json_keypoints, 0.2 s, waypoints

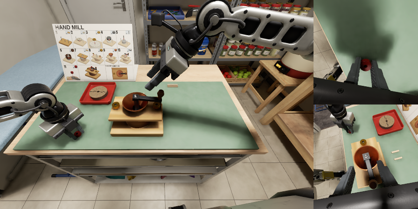R 420 -34 239, 11 62 -77, 98 -18 0, 50. L 392 273 26, 0 0 -100, 79 -61 0, 23. Base. Head -8 49. Camera 117 -11 474, 65 -9 -76, -14 -99 0
{"right": {"points": [406.5, -108.5, 332.3, 385.8, -27.6, 239.3, 454.6, -40.2, 239.3]}, "left": {"points": [392.2, 273.3, 146.4, 409.1, 260.5, 26.4, 375.3, 286.5, 26.4]}, "base": [0.0, 0.0, 0.000], "head": [-0.139, 0.857]}

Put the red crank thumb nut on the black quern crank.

{"right": {"points": [398.1, -151.3, 307.9, 382.7, -49.8, 236.6, 451.2, -63.6, 236.4]}, "left": {"points": [392.1, 273.0, 147.4, 405.1, 263.3, 27.3, 379.2, 283.3, 27.4]}}
